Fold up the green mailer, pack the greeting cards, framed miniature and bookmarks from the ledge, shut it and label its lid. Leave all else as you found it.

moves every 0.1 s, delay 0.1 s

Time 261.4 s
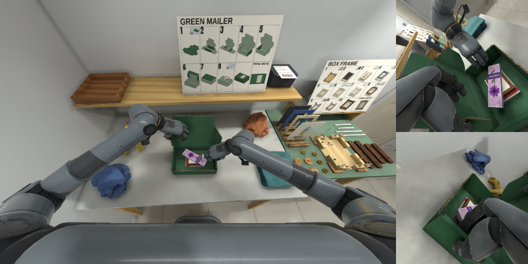C553 R521663328500599514400501494007t516533624i524557625m506557624r487556621e604598262 L474633343498598521401500488048t516488623i526424625m506424624r485424621e393595266 E500553

Rt502509498 Lt502493500
Rt502509497 L501500500t502493500r500499499
Rt501509497i500498499 Lt502493500
Rt501509497
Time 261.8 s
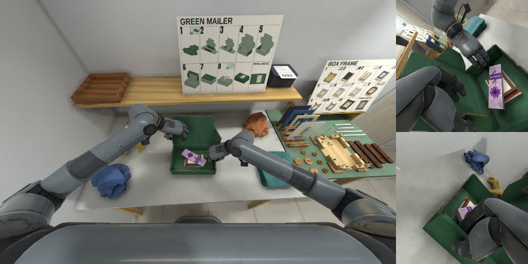C553 R521663328499599514400500494007t517534623i524557625m506557624r487556621e604598262 L474633343498598521401500488044t516484623i526424625m506424624r485424621e393595266 E500553

Rt501510497 Lt502494500r500499500
Rt501506499i500497499r500496500
Rt501508498i500495498m500498499r500495500
Rt501513496i499492497m500497498
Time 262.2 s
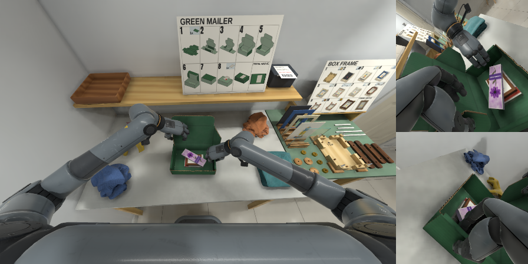C553 R521663328499599514400500494007t517534624i524557624m506557624r487554621e604598262 L474633343498598521401500488042t517482624i526424625m506424624r485424620e393595266 E500553

Rt501513496i499494498m500497499r500498499 Lt501497500r500499501
R499500500500498500500r500497499 L502500498
R499500499500497500500m500499500 L503500497500501500500
R499500499500496500500t501512497r500498499 L503500496499502500500t501497500r500501500
